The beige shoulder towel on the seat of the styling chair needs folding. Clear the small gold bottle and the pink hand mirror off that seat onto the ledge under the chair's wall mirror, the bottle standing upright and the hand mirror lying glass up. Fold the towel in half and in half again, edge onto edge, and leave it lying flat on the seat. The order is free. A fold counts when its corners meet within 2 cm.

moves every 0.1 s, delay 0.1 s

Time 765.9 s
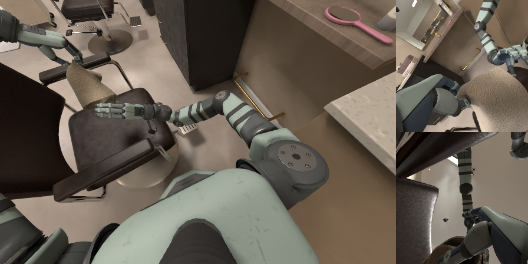C564 R423598319400494498506414450080t513489603i518590604m503591605r489591601e528598331 L404572347500600501415501448003t513465603i516448606m503451605r490456602e408534268

hold
hold
hold
hold
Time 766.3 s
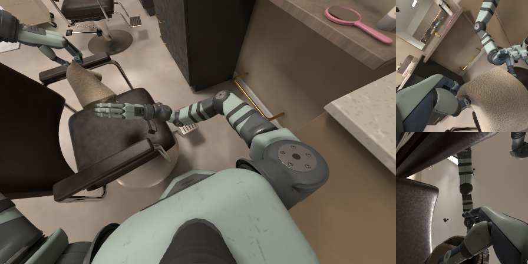C564 R423598319400494498506414450080t513489603i518590604m503591605r489591601e528598331 L404572347500600501415501448003t513465603i516448606m503451605r490456602e408534268

hold
hold
hold
hold
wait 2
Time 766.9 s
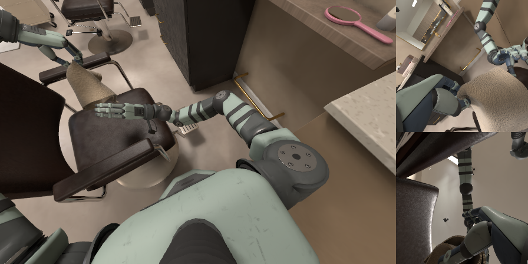C564 R423598319400494498506414450080t513489603i518590604m503591605r489591601e528598331 L404572347500600501415501448003t513465603i516448606m503451605r490456602e408534268

hold
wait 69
R501493502501504507500t500509502i500497501m500497500r500499501
R501487505501508513500t500512502i500494502m500494501r500495501
R500485507501508512500i500491501m500491500r500492501
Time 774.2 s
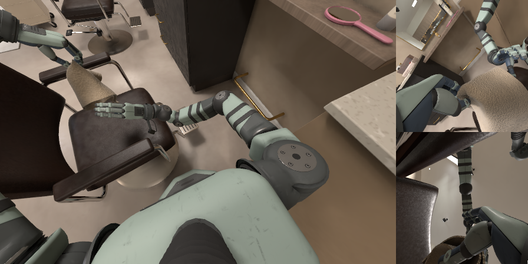C564 R423596320401488502510415449080t513493604i518589604m503589605r489591602e526601329 L404572347500600501415501448003t513465603i516448606m503451605r490456602e408534268

R498484508500506509500t500507500i500490500m500489500r500490500
R496486509500503505500t500504500i500496500m500495500r500490500
R494487509500501502500i500496500m500495500r500495500
R494488509t500504500m500499500r500496500
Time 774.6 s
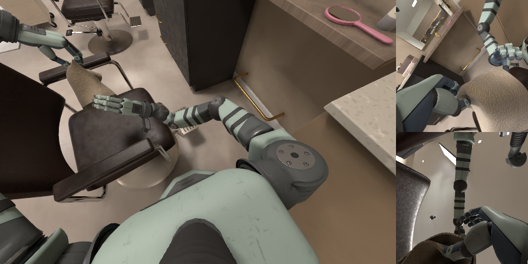C564 R421589324403477509515416448064t513502604i517579605m503579605r489579602e523601328 L404572348500600501415501448003t513465603i516448606m503451605r490456602e408534268

R494487508t500509500i500494500m500497500r500495500
R496488506t500503500i500499500r500497500
R498488503t500504500i500496500m500494500r500495500e501497502
R501488499500499498500t500504500i500494500m500492500r500493500
